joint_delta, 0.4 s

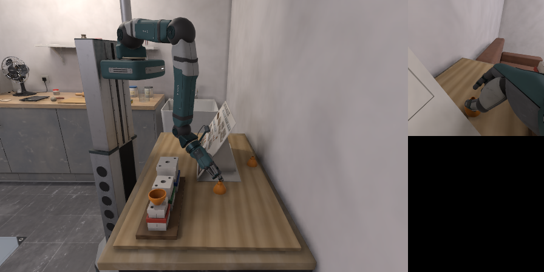R joints 30 85 102 -59 54, 524 -227 86, 61 21 -76, 33 -94 0, 19, tips 15 23 125, 15 70 126, 6 43 74. Torso joints 965. Base. Camera 626 -952 528, -21 91 -36, 97 24 2

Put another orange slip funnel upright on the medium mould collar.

R500539459501500497t500502500i500498500m500500500 B500500500
